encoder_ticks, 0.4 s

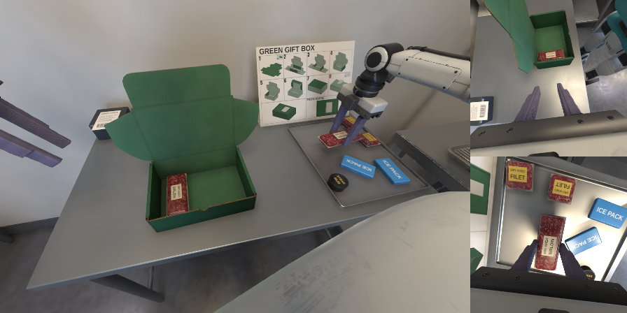R joints 93 81 -98 76 92 -85 93, 413 -592 65, 0 0 -100, -99 15 0, 56. L joints 111 36 -105 68 130 -86 -72, 542 168 227, -9 -42 -91, -98 21 0, 44. Torso joints 373. Base. Head -27 47. Camera 141 -37 492, 61 -31 -73, -46 -89 0
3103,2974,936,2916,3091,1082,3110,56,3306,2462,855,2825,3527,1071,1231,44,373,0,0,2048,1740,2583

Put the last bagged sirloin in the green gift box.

3125,2973,983,3113,3082,1014,3033,50,3306,2463,854,2826,3527,1072,1231,44,374,0,0,2048,1740,2583
